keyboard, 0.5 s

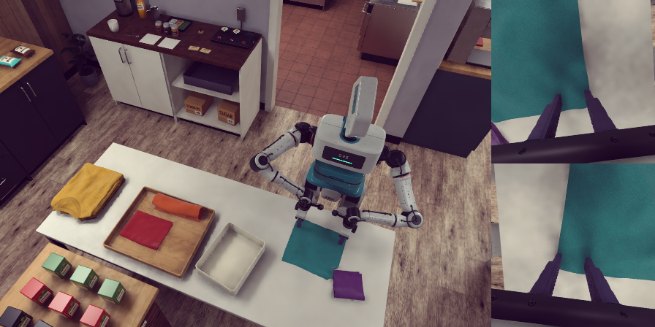R 304 1707 981, 0 100 0, -43 0 -90, 46. L 520 1708 875, 0 100 0, 43 0 90, 46. Base. Camera 1721, 0 77 64, 100 1 0

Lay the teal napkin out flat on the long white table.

R> d5 f1 w19 L> d6 f1 w22 q1
